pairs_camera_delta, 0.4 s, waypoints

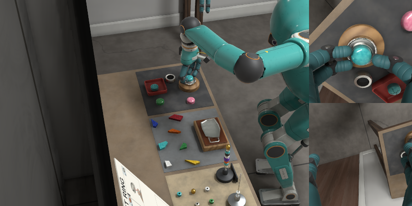R 192 -402 1984, 2 73 68, -5 68 -73, 126, tips 0 -75 146, 12 74 147, -12 74 147. L 132 -94 1959, 3 73 68, -52 59 -62, 27, tips 0 25 130, 12 -20 131, -12 -19 131. Camera 1305, -2 -73 -68

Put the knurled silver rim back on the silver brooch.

R: position x=+0 y=+0 z=+0 | L: position x=-26 y=-25 z=-8 rotation rx=-0.3 ry=-10.6 rz=-9.9 grip=+19 thumb thumb_x=+0 thumb_y=+9 thumb_z=+0 index index_x=+0 index_y=-11 index_z=+0 middle middle_x=+0 middle_y=-12 middle_z=+0
